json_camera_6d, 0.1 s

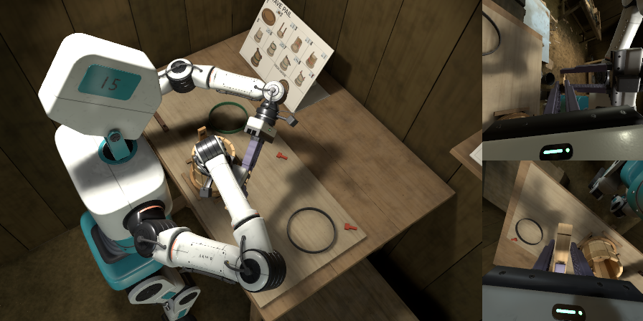R -13 92 1209, 23 45 86, -85 -33 40, 41. L 9 45 1218, -35 94 2, -38 -12 -92, 11. Base. Camera 1299, 0 -56 -83
{"right": {"position": [-0.013, 0.092, 1.209], "rotation": [-0.465, 0.831, -0.306, -0.855, -0.331, 0.400], "gripper": 0.041}, "left": {"position": [0.009, 0.045, 1.218], "rotation": [0.857, 0.330, -0.395, -0.376, -0.124, -0.918], "gripper": 0.011}, "base": [0.000, 0.000, 0.000]}

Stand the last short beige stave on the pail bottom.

{"right": {"position": [-0.013, 0.092, 1.209], "rotation": [-0.465, 0.829, -0.311, -0.855, -0.328, 0.402], "gripper": 0.048}, "left": {"position": [0.009, 0.045, 1.218], "rotation": [0.857, 0.330, -0.395, -0.376, -0.120, -0.919], "gripper": 0.000}, "base": [0.000, 0.000, 0.000]}
